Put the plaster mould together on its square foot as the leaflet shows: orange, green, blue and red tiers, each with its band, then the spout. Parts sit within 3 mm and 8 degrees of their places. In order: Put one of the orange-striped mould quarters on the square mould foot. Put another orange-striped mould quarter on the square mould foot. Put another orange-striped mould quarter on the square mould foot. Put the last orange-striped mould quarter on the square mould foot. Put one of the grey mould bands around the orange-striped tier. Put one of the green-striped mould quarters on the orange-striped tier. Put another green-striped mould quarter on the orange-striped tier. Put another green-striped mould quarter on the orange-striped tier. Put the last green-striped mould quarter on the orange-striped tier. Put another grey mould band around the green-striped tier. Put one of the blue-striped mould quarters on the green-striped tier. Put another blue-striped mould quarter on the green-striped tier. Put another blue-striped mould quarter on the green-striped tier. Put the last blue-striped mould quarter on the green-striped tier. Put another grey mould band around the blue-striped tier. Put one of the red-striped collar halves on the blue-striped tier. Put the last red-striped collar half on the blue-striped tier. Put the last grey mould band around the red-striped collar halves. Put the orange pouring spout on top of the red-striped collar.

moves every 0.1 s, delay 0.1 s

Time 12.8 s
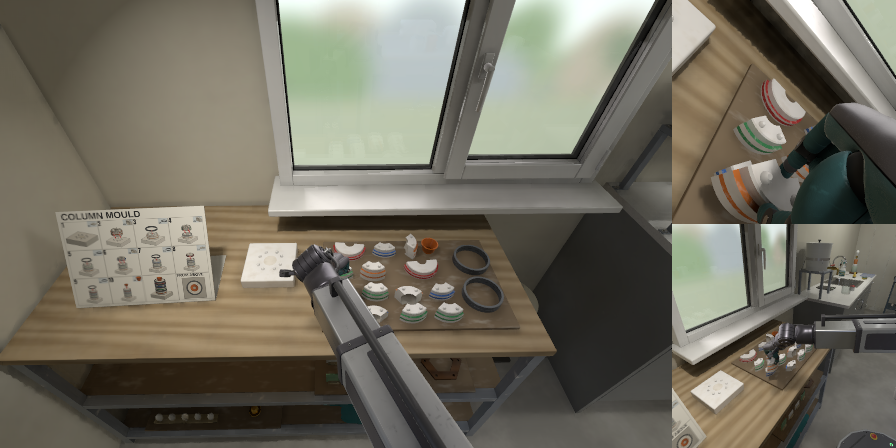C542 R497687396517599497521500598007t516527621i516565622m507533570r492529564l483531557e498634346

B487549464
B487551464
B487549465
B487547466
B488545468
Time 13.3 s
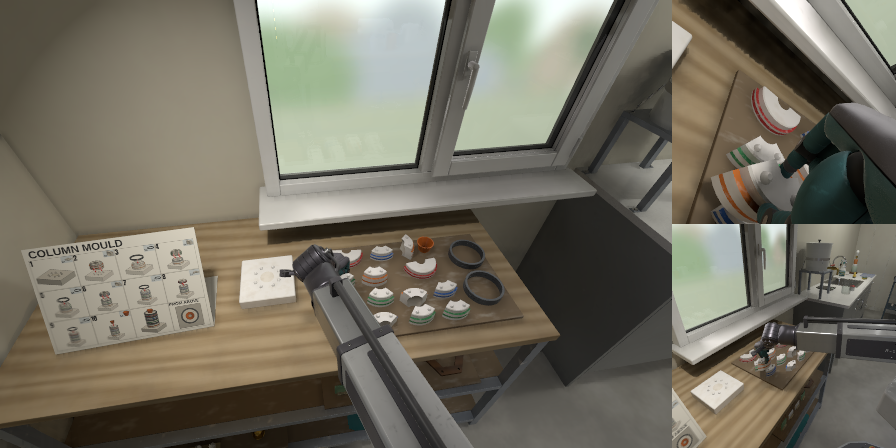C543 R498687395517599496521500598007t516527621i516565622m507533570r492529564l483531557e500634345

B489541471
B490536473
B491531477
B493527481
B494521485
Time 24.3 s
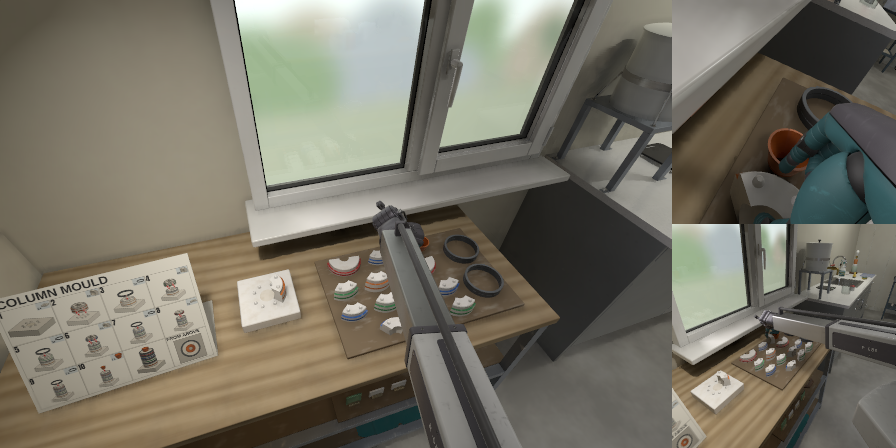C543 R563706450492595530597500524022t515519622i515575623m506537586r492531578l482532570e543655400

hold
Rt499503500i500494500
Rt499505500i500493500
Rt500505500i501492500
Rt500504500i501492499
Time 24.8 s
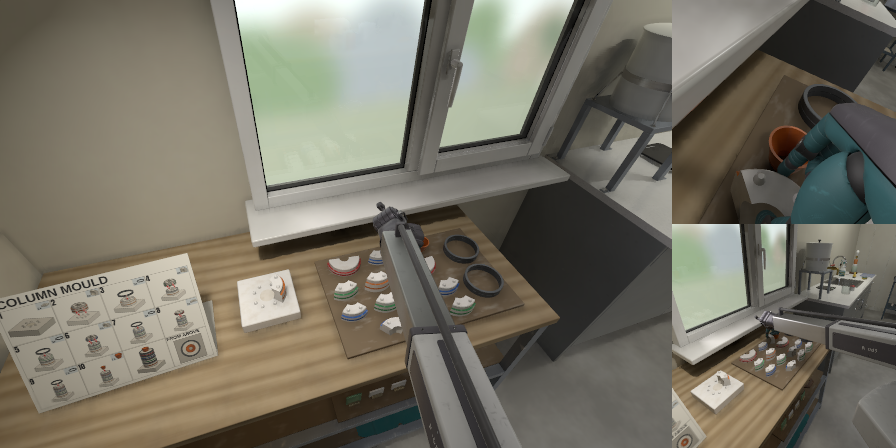C543 R563707450492595530597500524016t515523622i515570623m506537586r492531578l482532570e543655400

Rt500504500i500498500
Rt500504500
Rt500503499i500498500r500500499
Rt501506498i501492499m500499497r500499497l501500498
Rt501508497i501489498m500498496r500499496l502499496
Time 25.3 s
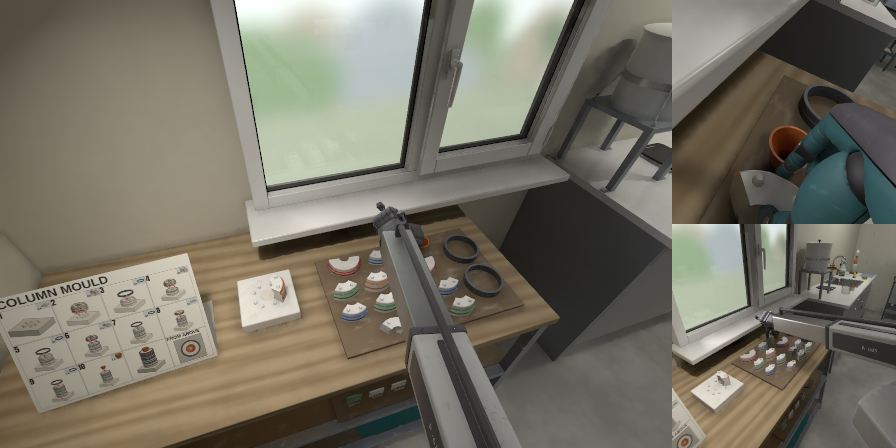C543 R563707450492595530597500524010t515526622i515566623m506536586r492531577l482532570e543655400

Ri501491498m500498496r500499496
Rt501511497i501490498m500498496r500499496l502500496
Rm500498496r500499496l501500496
R501498500t501511498i501490498m500499496r500499496l501499496
R501497500i502489498m500499496r500499496l501499496
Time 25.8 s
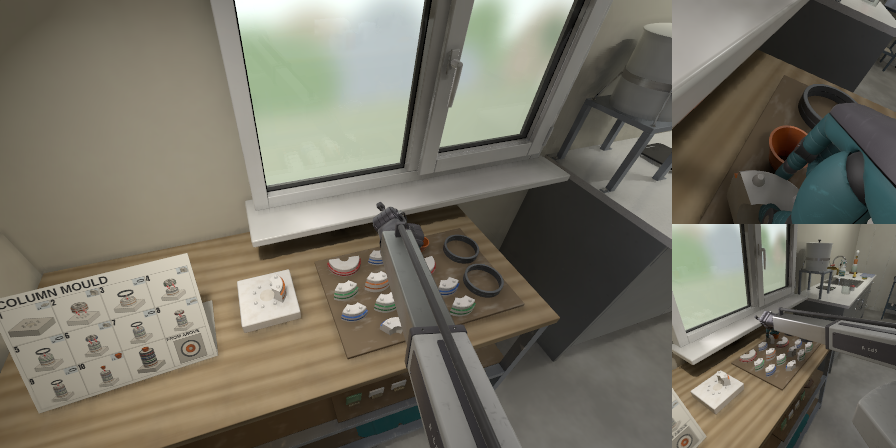C543 R563707451492595530597500524006t515528621i515565623m506533579r492529572l483531563e543655400

R501492500m500499496r500499496l501500496
R501484499i502488497m501499496r500499496
R501476499t501512497i501490498m501499496r500499496l500500498
R501470500m500499496r500500496l500500498
R501471500
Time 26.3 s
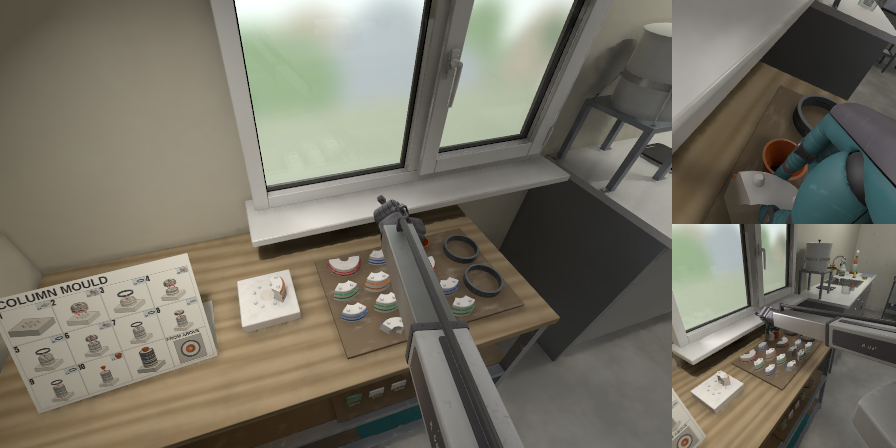C543 R563697450492595530597500524005t515528622i516564622m507532573r492528567l483531558e543646400

R500477500m500500497r500500497
R500486500
hold
hold
hold
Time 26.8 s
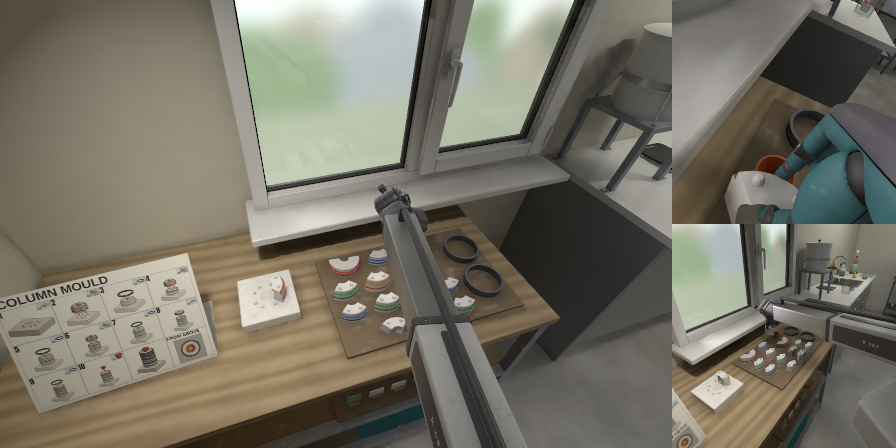C543 R563690450492595530597500524005t515528622i516563622m507532570r492528565l483531556e543640400

R494496490500493499500
R485492480500485499500
R477490476500482499500
R471490476500482499500
R465491477501482499500
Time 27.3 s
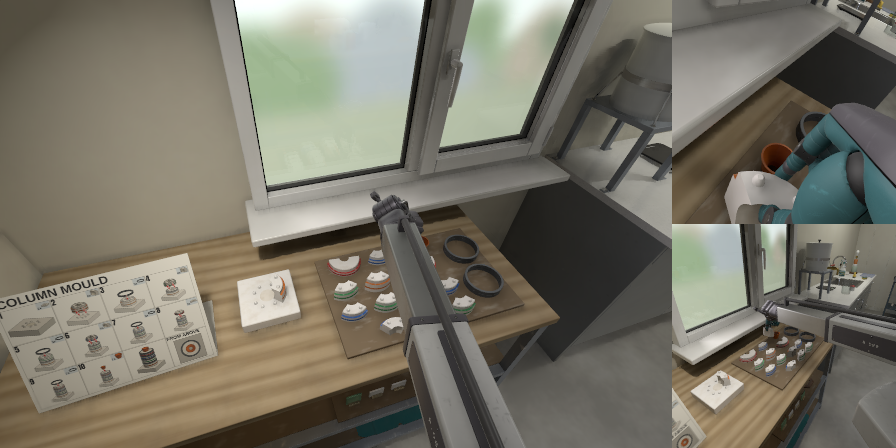C543 R553686441487595528588498548005t515528622i516563622m507532570r492528565l483531556e539638385

R459491478501481499500
R455491479501481499500
R452492481500482499500
R451493483500483499500
R450493484501483500500
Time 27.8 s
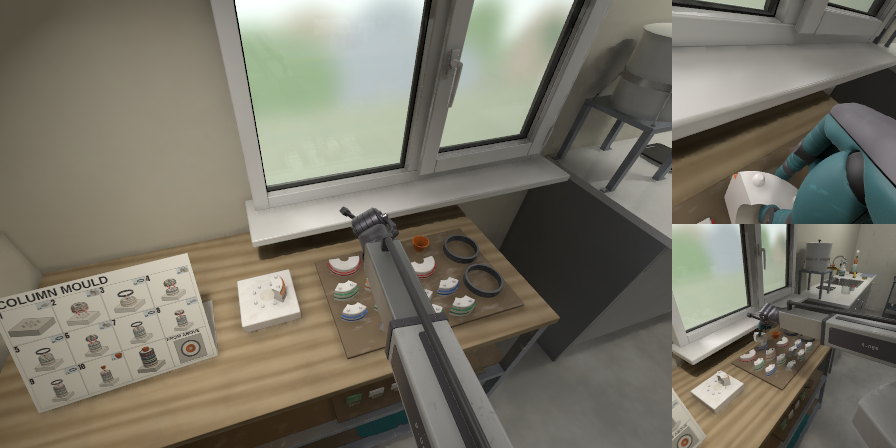C543 R529682430482595524569495573005t515528622i516563622m507532570r492528565l483531556e529635372

R450494485501483500500t502512496r500501498
R449494486501483500500
R448495487501484500500
R449496488501484500500
R449497488501483500500
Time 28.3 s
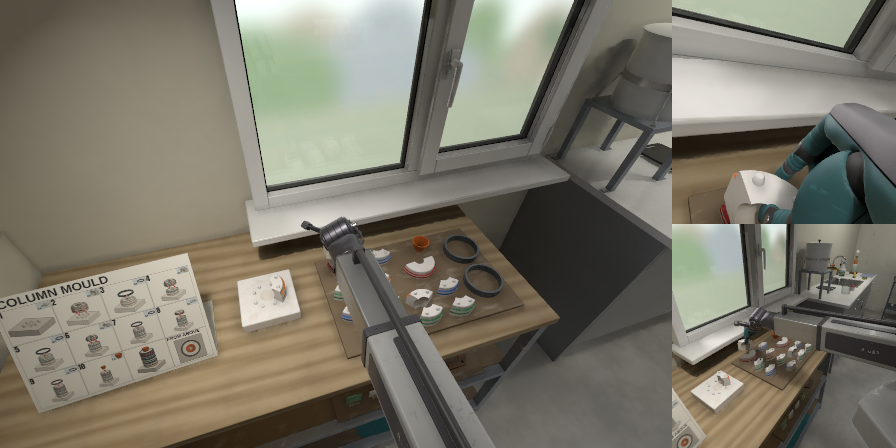C543 R500679422477595520543492590005t515528622i516563622m507532570r493529564l483531556e513633362

R448498488501482500500
R447499489501482500500
R449500490501482501500
R451502490501481501500
R454504491501481500500
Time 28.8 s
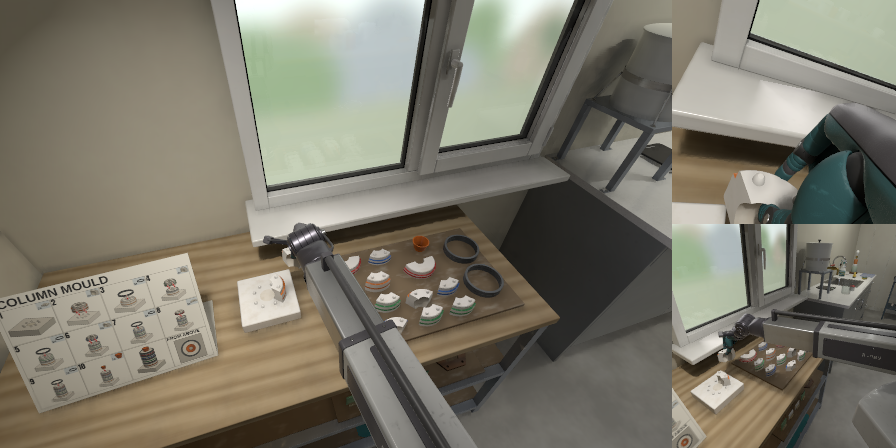C543 R471679415473595513510489599005t515528622i516563622m507532570r493529564l483531556e498633358

R459505492501481501500
R464506493501481501500
R470508494501482501500
R479508495501485501500
R490505498500491501500
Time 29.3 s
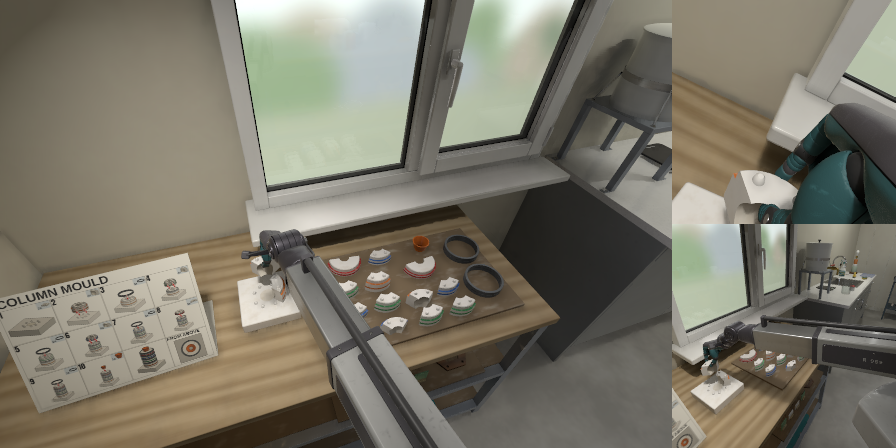C543 R449683410470595506473486595005t515528622i516563622m507532570r493529564l483531556e487638360

hold
hold
R501499501500500501500
hold
R501502500
